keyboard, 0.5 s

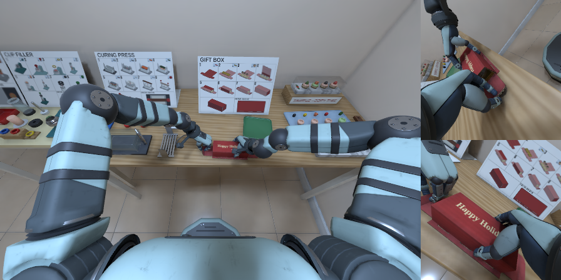R 117 578 357, -32 95 0, 2 0 100, 59, tips 11 4 104, 17 78 107, 3 75 105, -11 75 103. L -32 592 365, -8 100 0, -99 -8 7, 2, tips 13 -27 104, 14 -45 103, 5 -37 53, -9 -35 48. Base. Head 0 54. Camera 606, 0 81 58, 100 0 0

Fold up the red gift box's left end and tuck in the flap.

R> x15 thumb 2 0 0 L> a12 r1 l4 x2 thumb 0 4 1 index -1 -2 1 middle 0 0 1 ring 0 1 0
